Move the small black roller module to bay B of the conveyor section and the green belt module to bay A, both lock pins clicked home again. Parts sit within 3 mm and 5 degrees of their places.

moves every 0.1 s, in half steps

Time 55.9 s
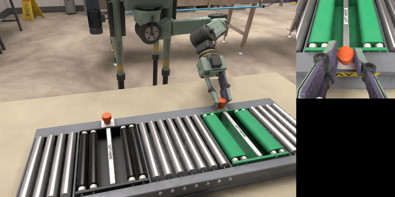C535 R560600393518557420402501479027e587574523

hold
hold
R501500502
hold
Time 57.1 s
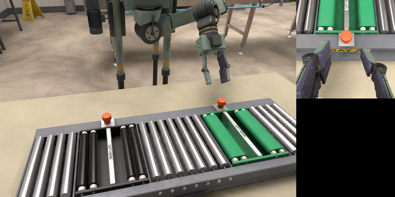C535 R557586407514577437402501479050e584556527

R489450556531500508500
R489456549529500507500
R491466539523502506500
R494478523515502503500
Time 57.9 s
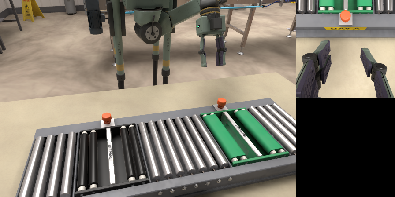C535 R555577417510588454402500479050e580545527

hold
hold
hold
hold
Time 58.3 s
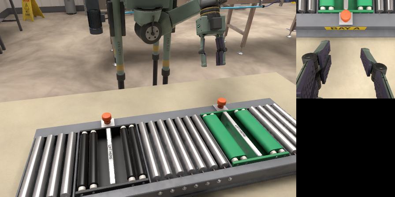C535 R555577417510588454402500479050e580545528

hold
hold
hold
hold
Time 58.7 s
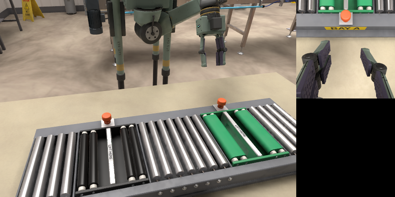C535 R555577417510588454402500479050e580545528

done
